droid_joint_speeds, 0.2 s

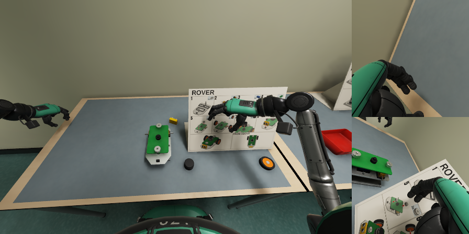R joints 8 31 10 125 74 -87 -33, 411 -193 983, 12 24 -96, 51 82 27, 78, tips 15 0 125, 24 93 125, 6 93 125, -9 40 66, -21 39 59. L joints 83 74 -103 60 124 -32 -64, 540 593 870, 13 26 -96, -90 44 0, 37, tips 15 -21 124, 23 -72 125, 7 -72 125, -10 -40 66, -22 -39 59. Torso joints 286. Base. Head -2 42. Camera 118 -3 1341, 68 -2 -73, -3 -100 0

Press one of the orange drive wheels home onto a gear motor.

[-0.68, 0.04, 0.87, 0.00, 0.21, -0.12, -0.87, 0.18, 0.000, 0.000, 0.000, 0.000, 0.000, 0.000, 0.000, 0.000, 0.000, 0.000, 0.000, 0.000, 0.000, 0.000, 0.000, 0.02, 0.01, 0.00, 0.02, -0.02, 0.00, 0.01, 0.62, 0.000, 0.000, 0.000, 0.000, 0.000, 0.000, 0.000, 0.000, 0.000, 0.000, 0.000, 0.000, 0.000, 0.000, 0.000, -0.004, 0.000, 0.000, 0.00, 0.00, 0.00]
